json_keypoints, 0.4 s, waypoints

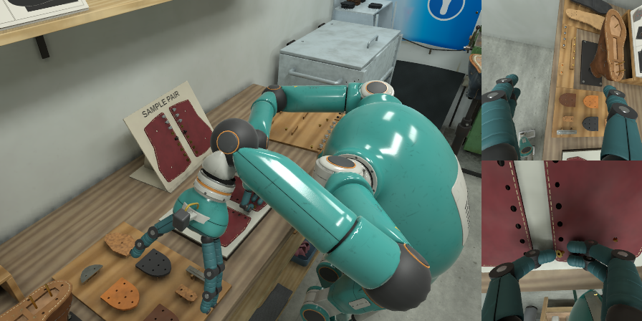R 325 146 847, -1 0 -100, -11 -99 0, 15, tips 0 -17 130, 12 15 131, -12 15 131. L 244 625 1129, 20 54 -82, 98 -7 19, 126, tips 0 75 145, 12 -74 147, -12 -74 147. Base. Camera -18 894 1611, 37 -72 -58, -89 -46 0
{"right": {"points": [326.0, 146.1, 967.1, 327.0, 162.9, 847.0, 323.3, 128.5, 847.2], "thumb": [0.0, -16.6, 129.5], "index": [11.5, 15.2, 130.7], "middle": [-11.5, 14.9, 131.0]}, "left": {"points": [220.3, 560.8, 1227.8, 315.3, 620.4, 1143.1, 172.2, 630.4, 1115.6], "thumb": [0.0, 75.1, 145.5], "index": [11.5, -74.1, 146.5], "middle": [-11.5, -74.1, 146.5]}, "base": [0.0, 0.0, 0.000]}

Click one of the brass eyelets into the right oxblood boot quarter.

{"right": {"points": [325.8, 146.5, 973.1, 327.5, 166.5, 853.0, 322.9, 124.9, 853.3], "thumb": [0.0, -20.3, 129.5], "index": [11.5, 18.7, 130.5], "middle": [-11.5, 18.9, 130.8]}, "left": {"points": [220.2, 560.8, 1227.7, 315.3, 620.3, 1143.1, 172.2, 630.5, 1115.5]}, "base": [-0.2, 0.1, 0.000]}
